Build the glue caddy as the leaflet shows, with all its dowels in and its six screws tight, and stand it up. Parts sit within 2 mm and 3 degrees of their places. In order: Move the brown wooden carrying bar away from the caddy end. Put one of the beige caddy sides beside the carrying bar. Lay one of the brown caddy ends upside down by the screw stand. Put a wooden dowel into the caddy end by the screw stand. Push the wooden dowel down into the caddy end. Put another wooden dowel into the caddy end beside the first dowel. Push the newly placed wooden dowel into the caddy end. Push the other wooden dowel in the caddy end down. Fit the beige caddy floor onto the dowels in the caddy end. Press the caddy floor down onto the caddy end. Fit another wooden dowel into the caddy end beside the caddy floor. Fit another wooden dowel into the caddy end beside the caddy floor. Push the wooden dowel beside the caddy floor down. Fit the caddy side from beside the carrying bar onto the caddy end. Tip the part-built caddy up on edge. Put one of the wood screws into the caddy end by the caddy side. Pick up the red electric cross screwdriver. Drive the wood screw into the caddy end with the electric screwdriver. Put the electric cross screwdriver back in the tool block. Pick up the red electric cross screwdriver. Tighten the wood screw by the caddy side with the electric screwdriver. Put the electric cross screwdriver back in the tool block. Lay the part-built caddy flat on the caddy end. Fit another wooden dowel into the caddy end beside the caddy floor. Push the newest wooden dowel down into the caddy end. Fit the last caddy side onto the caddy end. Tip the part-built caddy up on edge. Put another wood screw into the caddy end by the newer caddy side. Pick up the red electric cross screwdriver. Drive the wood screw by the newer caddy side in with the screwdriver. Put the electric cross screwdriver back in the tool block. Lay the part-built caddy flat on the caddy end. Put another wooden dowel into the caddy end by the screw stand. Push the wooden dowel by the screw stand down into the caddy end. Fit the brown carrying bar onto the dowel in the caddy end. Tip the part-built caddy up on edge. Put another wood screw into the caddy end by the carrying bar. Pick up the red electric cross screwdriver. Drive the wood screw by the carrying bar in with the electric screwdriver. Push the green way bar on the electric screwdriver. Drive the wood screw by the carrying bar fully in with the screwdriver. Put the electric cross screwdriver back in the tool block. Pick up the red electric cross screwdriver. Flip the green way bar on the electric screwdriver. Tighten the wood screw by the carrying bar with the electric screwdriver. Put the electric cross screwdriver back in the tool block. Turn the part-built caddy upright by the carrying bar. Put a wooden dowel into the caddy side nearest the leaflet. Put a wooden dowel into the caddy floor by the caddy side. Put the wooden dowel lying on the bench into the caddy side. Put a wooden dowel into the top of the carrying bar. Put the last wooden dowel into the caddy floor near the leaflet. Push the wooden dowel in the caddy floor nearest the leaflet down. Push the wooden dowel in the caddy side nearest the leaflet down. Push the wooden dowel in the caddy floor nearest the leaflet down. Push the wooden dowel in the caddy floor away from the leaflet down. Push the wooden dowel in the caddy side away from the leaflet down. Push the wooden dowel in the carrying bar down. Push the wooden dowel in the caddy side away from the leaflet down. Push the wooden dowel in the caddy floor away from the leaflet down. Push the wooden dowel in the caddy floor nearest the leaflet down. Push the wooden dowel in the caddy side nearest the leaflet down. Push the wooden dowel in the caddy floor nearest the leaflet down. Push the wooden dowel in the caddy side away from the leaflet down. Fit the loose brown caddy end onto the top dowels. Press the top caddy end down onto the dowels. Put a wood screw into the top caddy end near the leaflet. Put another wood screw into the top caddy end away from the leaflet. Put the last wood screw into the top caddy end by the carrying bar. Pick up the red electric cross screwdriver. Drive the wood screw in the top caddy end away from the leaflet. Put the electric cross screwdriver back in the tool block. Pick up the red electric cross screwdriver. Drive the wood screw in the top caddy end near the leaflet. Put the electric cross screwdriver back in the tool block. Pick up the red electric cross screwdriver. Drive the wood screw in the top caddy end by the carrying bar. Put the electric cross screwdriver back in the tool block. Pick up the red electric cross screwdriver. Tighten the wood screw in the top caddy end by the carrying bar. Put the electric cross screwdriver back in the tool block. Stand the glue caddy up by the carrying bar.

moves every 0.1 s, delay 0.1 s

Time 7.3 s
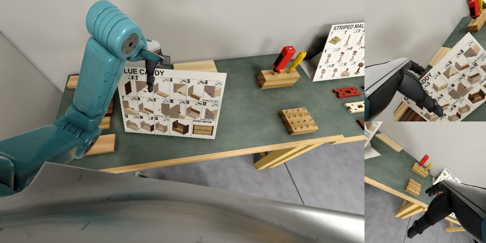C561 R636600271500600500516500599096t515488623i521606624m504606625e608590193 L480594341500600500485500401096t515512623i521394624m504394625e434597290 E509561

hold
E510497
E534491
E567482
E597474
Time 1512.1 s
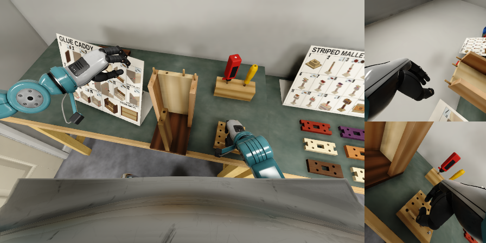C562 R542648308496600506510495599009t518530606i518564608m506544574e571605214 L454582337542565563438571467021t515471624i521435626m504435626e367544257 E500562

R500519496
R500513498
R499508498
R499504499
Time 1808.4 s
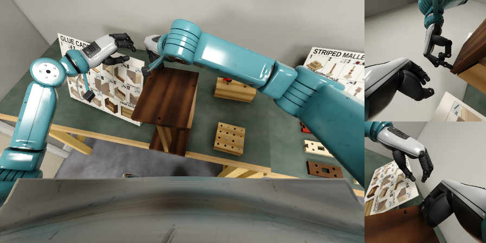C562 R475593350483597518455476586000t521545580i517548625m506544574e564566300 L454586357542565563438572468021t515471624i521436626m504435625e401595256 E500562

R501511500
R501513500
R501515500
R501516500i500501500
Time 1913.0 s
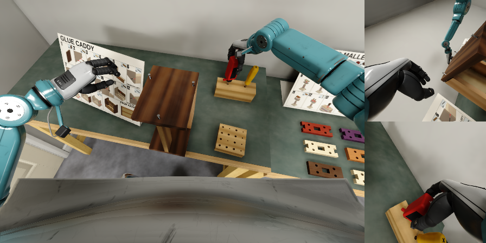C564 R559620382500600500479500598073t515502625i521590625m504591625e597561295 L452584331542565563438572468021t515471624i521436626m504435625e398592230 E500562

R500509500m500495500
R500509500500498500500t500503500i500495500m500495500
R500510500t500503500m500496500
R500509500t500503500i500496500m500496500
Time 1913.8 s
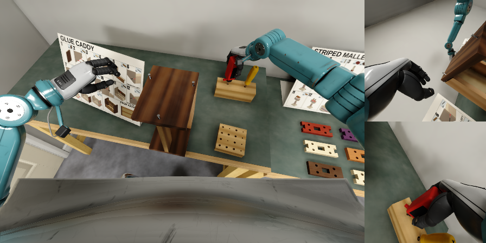C564 R559626382500600499474501597057t515509625i521581625m504581625e595564295 L452584331542565563438572468021t515471624i521436626m504435625e398592230 E500562

Rt500501500i500498500m500499500
Rt500505500i500495500m500497500
Rt500500499i501500500m500499500
Rt500501500m500501500
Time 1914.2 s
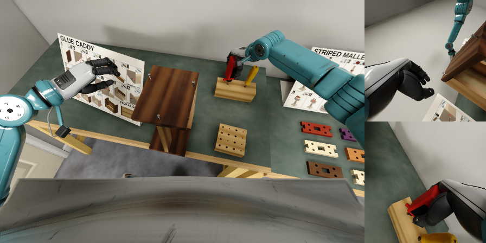C563 R559627382500600500474501597050t515513625i521578625m504579625e595564295 L452584331542565563438572468021t515471624i521436626m504435625e398592230 E500562

hold
R499499500i500501500m500501500
R498498500
R498497500t500505500i500495500m500495500
hold
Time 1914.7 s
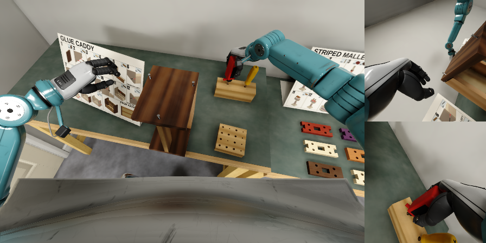C564 R559627382500600500474501597052t515513625i521580625m504581625e595564295 L452584331542565563438572468021t515471624i521436626m504435625e398592230 E500562

Rt500505500i500495500m500495500
Rt500505500i500495500m500495500
Ri500495500m500495500
Rt499500500i500498500m500495500
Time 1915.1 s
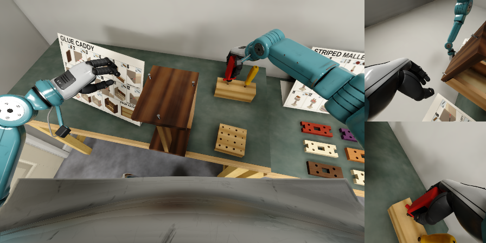C563 R559626382500600500474500597041t516519625i521574625m504574625e595564295 L452584331542565563438572468021t515471624i521436626m504435625e398592230 E500562

Rt500503499m500499500
Rt500508498i500497499m500499499
Rt501513498i499495499m500498499
Ri499494499
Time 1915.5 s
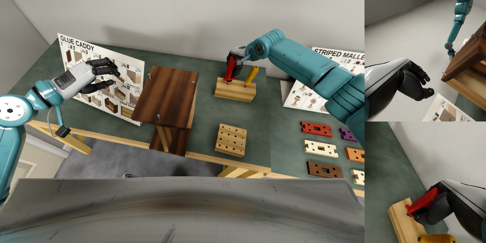C563 R559626382500600500474500597038t515520624i521573625m504573626e595564295 L452584331542565563438572468021t515471624i521436626m504435625e398592230 E500562

Ri500493499m500496499
Rm500495499
hold
Rt500510498
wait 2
R500502500
R500503500
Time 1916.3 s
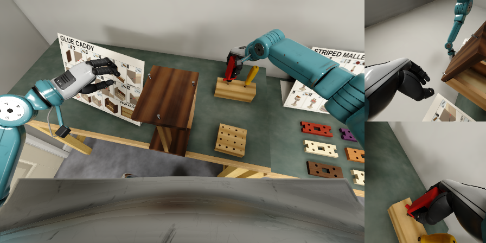C564 R559626382500600500474500597037t516520624i521573625m504573626e595564295 L452584331542565563438572468021t515471624i521436626m504435625e398592230 E500562

R500504499
R500505499500500500500
R500506499
R501507499
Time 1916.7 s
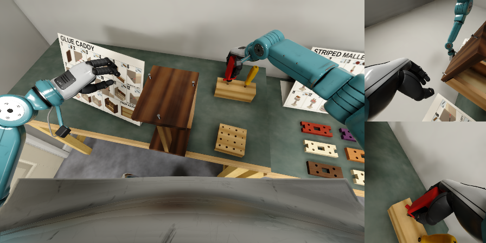C562 R554628381500600500475500597037t515520624i521572625m504573625e590565293 L447585330543565563438572468021t515471624i521436626m504435625e393593229 E500562

R501507499
hold
hold
hold
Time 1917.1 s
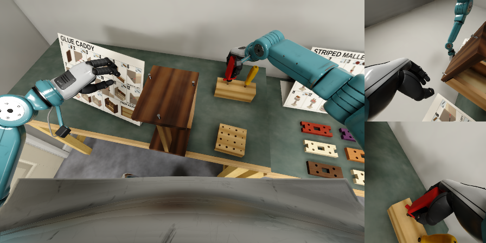C562 R554628381500600500475500597037t514520624i521572625m504572625e590565293 L447585330543565563438572468021t515471624i521436626m504435625e393593229 E500562

Rt502511499i499494499
hold
hold
hold
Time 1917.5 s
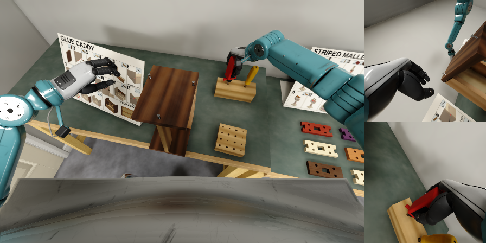C562 R554628381500600500475500597037t515520624i521572625m504572625e590565293 L447585330543565563438572468021t515471624i521436626m504435625e393593229 E500562

hold
hold
hold
hold
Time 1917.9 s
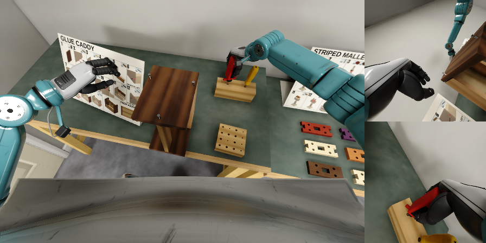C562 R554628381500600500475500597037t515520624i521572625m504572625e590565293 L447585330543565563438572468021t515471624i521436626m504435625e393593229 E500562

hold
hold
hold
hold
